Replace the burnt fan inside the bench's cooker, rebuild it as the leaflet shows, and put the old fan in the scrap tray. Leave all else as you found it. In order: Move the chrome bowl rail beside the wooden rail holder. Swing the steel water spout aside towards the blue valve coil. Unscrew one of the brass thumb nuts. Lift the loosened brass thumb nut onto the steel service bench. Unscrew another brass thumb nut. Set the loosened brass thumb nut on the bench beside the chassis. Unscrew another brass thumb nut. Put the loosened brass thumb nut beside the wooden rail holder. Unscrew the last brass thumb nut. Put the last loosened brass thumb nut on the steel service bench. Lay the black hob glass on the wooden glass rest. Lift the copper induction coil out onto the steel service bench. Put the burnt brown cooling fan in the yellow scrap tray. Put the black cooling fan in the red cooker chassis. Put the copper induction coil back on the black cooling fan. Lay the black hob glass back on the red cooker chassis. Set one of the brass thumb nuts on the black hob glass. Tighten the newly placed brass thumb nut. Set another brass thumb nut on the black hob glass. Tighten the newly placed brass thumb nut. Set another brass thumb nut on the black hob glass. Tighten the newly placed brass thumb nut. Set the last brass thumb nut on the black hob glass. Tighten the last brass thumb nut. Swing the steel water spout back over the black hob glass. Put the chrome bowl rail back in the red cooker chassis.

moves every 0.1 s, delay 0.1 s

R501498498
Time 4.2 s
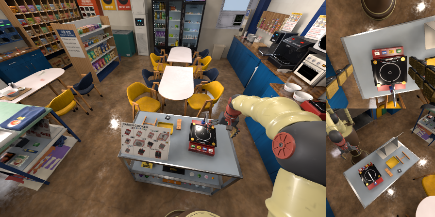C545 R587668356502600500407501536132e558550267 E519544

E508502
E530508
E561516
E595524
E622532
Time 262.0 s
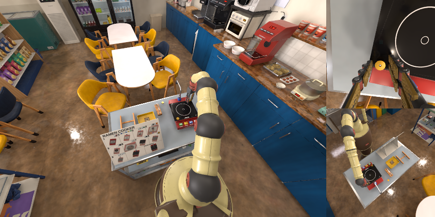C554 R563733446501600501425501434043e549607357 E481553

R499498498500442500500
R499498498500442500500
R499498498500441500500
R500498498500441500500
R500498499500442500472
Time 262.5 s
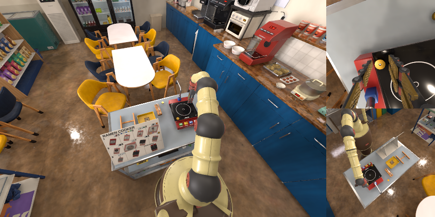C554 R563733446499600501526501403043e549607357 E481553

R500498499501442500500
R499497498501446500500
R499497498500466500500
R499498498500488500500
hold
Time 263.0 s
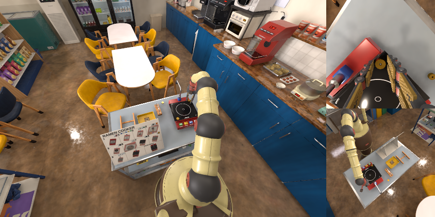C554 R563733447499600500590501456027e549607357 E481553

hold
hold
hold
R500498498500525500500
R500498498500549500500
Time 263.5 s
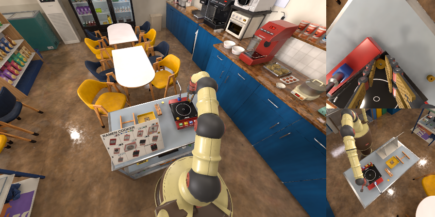C554 R563733447498600501588502452024e549607357 E481553

R500498498500558500500
R501498498500559500500
R501498497500559500500
R501498497500559500500
R500498497500560500500
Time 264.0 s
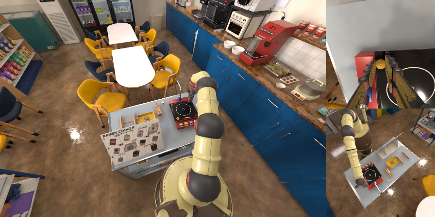C554 R563733446500600502499502400024e550607357 E481553

R500498497499560500500
R500498496499559500500
R500498496500559500500
R499498496499559500500
R499498496499559500500
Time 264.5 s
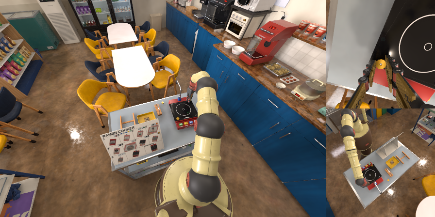C554 R562733446501600502410502457024e549607357 E481553

R499498496499560500500
R499498495500560500500
R498498495500559500500
R498498496499559501500
R498498496499559501500
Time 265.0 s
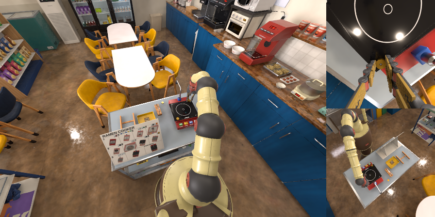C554 R561733446502600500421501561024e549607356 E481553

R498498496500559501500
R498498496500559500500
R498498497500560500500
R498499497500560501500
R498499497500559501500
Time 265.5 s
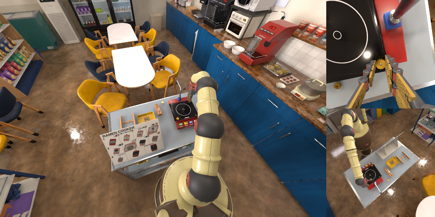C554 R561733447501600499520501598024e549607357 E481553

R498499497500559500500
R498499498500559500500
R498499498500559500500
R499499498500555500514
R499499498500535500509
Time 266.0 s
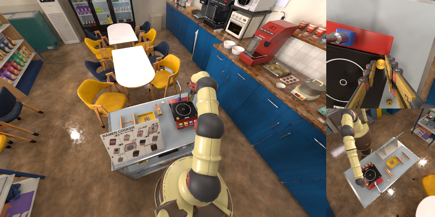C554 R562733447499600499596501527024e549607357 E481553

hold
hold
hold
hold
R499497499500496500500
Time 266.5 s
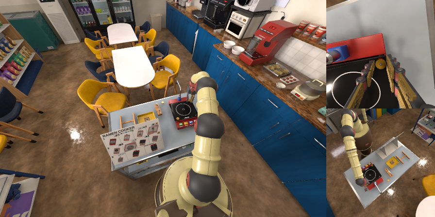C554 R562733447499600499600501507038e549607357 E481553

R499497499500475500500
R500498499500453500500
R500498499500443500500
R500498499500441500500
R499497499500441501500
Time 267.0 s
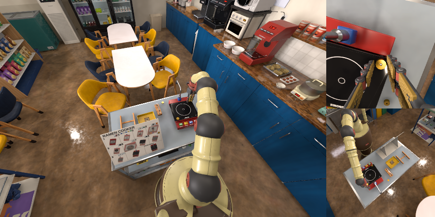C554 R562733447500600498572501569033e549608358 E481553

R499497498500441501500
R500497498501441500500
R500498498501440500500
R499497498500440500500
R499497498500441500500
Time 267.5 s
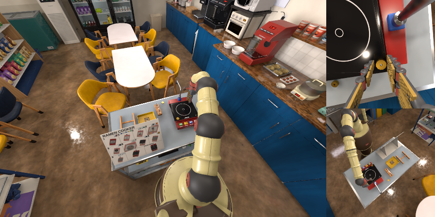C554 R561733446500600499468501595033e549607357 E481553

R499498499500441500500
R500499499500441500500
R500498499500441500500
R500497499500445500482
R499498498500466499500
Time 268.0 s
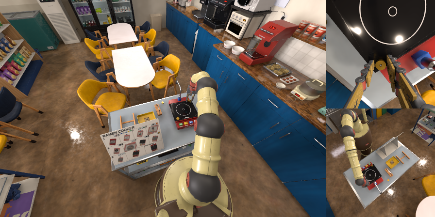C554 R562733446501600500401501514033e550608358 E481553

R499498498501488499500
R499498498501498500500
Re499515501
hold
hold
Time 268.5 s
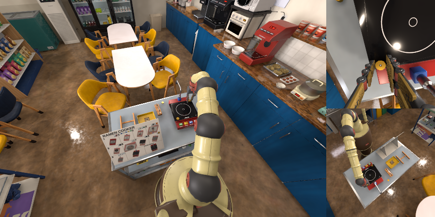C554 R562733446501600501400502493026e549608357 E481553

hold
hold
hold
R499498498500504500500
R499498498500525500500
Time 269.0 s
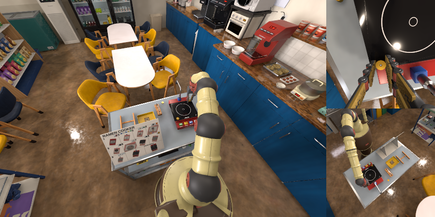C554 R562733446502600501400502494024e549608357 E481553

R499498498500547500500
R499498498500557500500
R499498498500559500500
R499498498500559500500
R499497498500559500500
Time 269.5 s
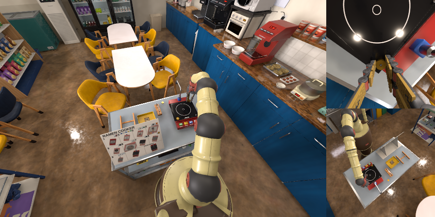C554 R561733446501600499435502576024e549608357 E481553

R499498498500559500500
R500498498500560500500
R500498498500560500500
R500498498500559500500
R499498498500560500500
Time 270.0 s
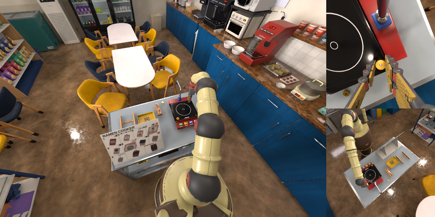C554 R561733447500600498540502592025e549608357 E481553

R499498498500560500500
R500497497500560500500
R500497496500557499500
R500497496500537500500
hold
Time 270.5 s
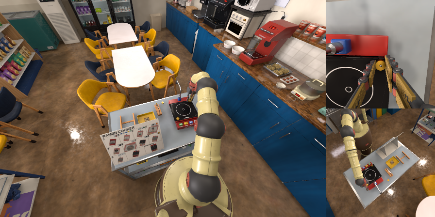C554 R562733447499600500599501512025e549607356 E481553

R500497498
hold
R500497498499500500515
R500497498499500500512
hold
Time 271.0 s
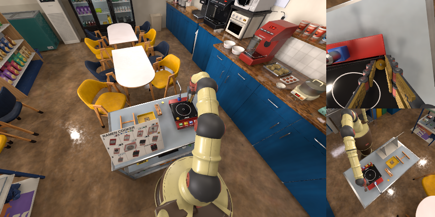C554 R562734447498600499600502507024e550608357 E481553

hold
hold
hold
R500497499501500500509
R501489497501497500500
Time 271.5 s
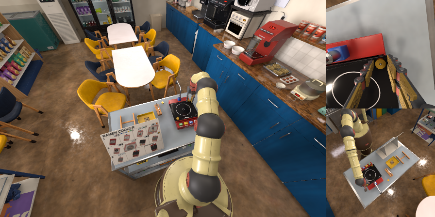C554 R563733447498600500600502507036e550608357 E481553

R504482493500491500500
R511484485500478499500
R518493475500465500500
R524496467500455500500
R528496463500449500500
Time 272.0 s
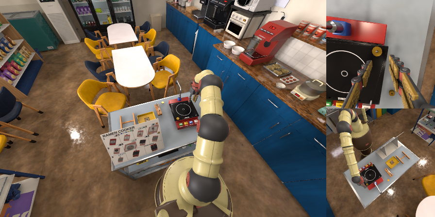C554 R570728438499600500584501554045e554598351 E481553

R529496461499447500500
R529496462499446500500
R527497463500446499500
R525499462500446499500
R525500463499446499500
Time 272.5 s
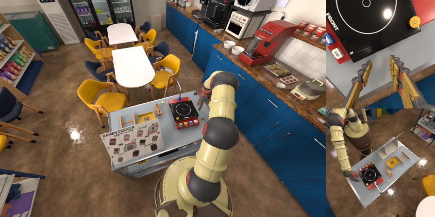C554 R584728417500600500499500600045e561588342 E481553

R526502466499446500500
R523506470499447500500
R518510474499451499500
R509517484500459499500
R502523493500468500500
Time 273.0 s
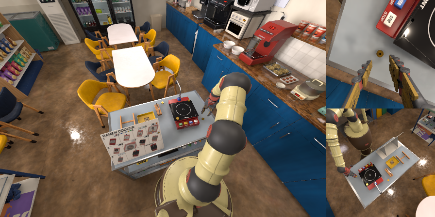C554 R595733403501600500419501559045e568587338 E481553

R500523499500481499500
R499520500500491499500
R499510500
Re500511501
R500497499
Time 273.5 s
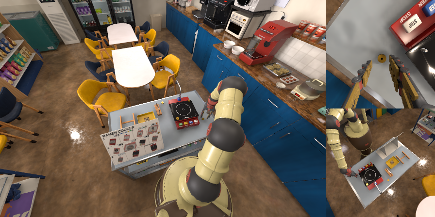C554 R595742403501600500409501542045e569593339 E481553

R499498497500500500500
hold
hold
hold
hold
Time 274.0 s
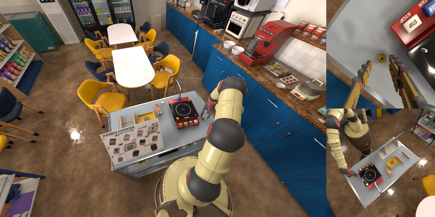C554 R595742403501600499409502542045e569593340 E481553

R497507499
R495516498500500500471
R495520498
R498517499
R499510498
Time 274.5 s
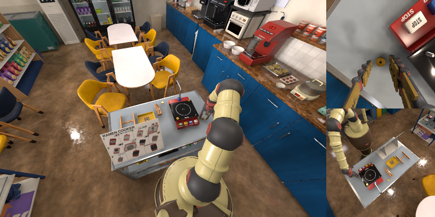C554 R594750403501600499409502542045e570599342 E481553

hold
hold
hold
hold
hold
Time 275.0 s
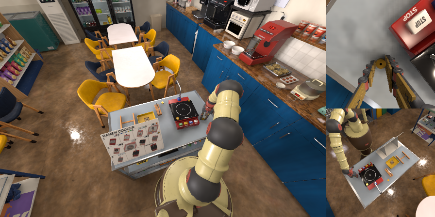C554 R594751403501600499409502542025e570599343 E481553

hold
hold
R500499499
R500500500
hold
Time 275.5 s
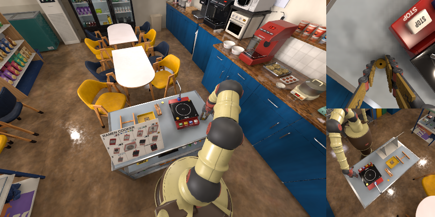C554 R594751403501600499409501542024e570600343 E481553

hold
R499491500501496500500
R498482500501489500500
R499476499500476500500
R499475496499463500500
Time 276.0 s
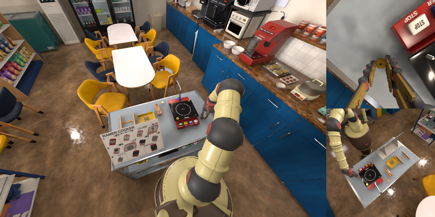C554 R594746403501600500403501524024e569595341 E481553

R497474497500455500500
R495473499500451500500
R492474499500449500500
R489475499500449500500
R486477499500449500500
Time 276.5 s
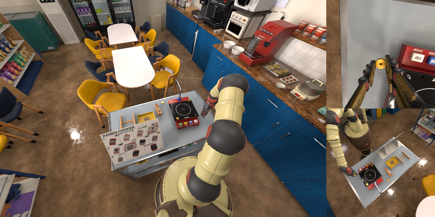C554 R592733402501600501422501438024e565586337 E481553

R484478499500449500500
R482479499500449500500
R481480500500449500500
R481479498500448500500
R481479496500448500500
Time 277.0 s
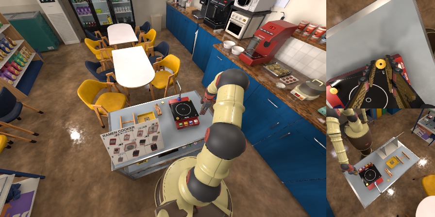C554 R583722403500600502508502400024e559577333 E481553

R481479496500449500500
R482481497499450500500
R484485498500456500500
R487493497500465501500
R491503498500478501500
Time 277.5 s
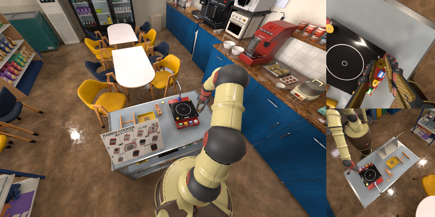C554 R574714403499600501580502440024e554571329 E481553

R495509499500489500500
R498507499500496500500
hold
R500498498
hold
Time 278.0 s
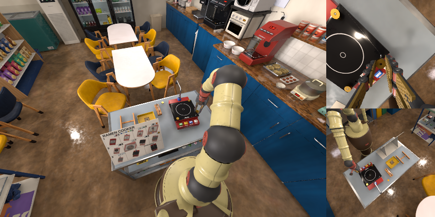C554 R573718403498600500586502449024e554573330 E481553

hold
hold
R500506499
R500514500
R500519499
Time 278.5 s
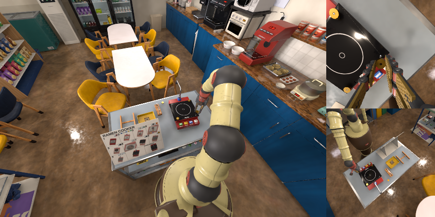C554 R573721403498600500586502449024e554575333 E481553

R501518498
R500514498
R499510498
R498507498
R498506498
